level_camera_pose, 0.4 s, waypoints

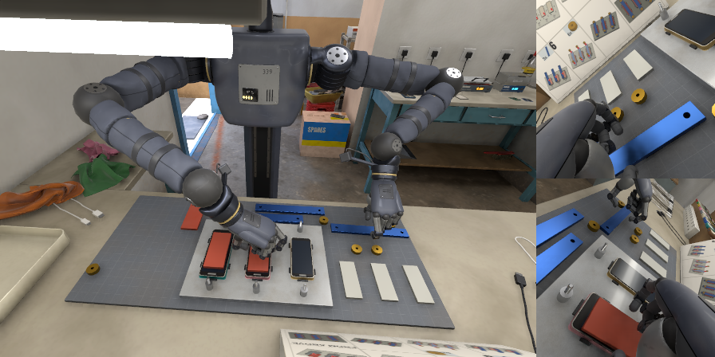R -10 491 375, 0 100 0, 100 0 -6, 33, tips 15 14 109, 15 80 110, 7 44 68, -10 41 60, -22 39 55. L 289 510 468, 0 100 0, 8 0 100, 26, tips 16 -19 107, 16 -76 109, 6 -43 74, -10 -40 66, -21 -40 59. Base. Camera 533, 1 60 80, 100 -2 0
R497623344500600500600500494033t500500500i500500500m500500500r500500500l500500500 L572628367500600500508500600026t500500500i500500500m500500500r500500500l500500500 B500500500

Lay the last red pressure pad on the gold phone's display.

Ri500499499m500499507r500498505l501500503 L572628367500600500508500600022t500498499i501505498
